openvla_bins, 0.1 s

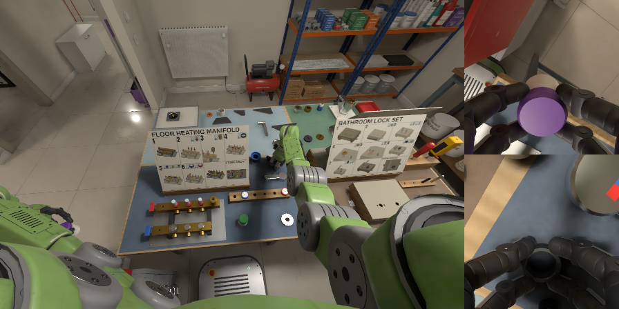R 257 55 980, 0 58 82, -74 55 -39, 10, tips 19 -13 145, 18 14 145, -18 12 145, -18 -13 145. L -581 257 597, 0 58 81, -60 -65 47, 21, tips 18 19 145, 18 -18 145, -18 -17 145, -18 18 145. Base. Head -6 54. Camera 844, 0 -58 -81

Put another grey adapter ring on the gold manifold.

126 124 116 128 127 126 0 128 128 128 128 128 128 128 128 128 128 128 128 128 128 128 128 128 128 13 128 128 128 128 128 128 128 128 128 128 129 128 128 128 128 128 128
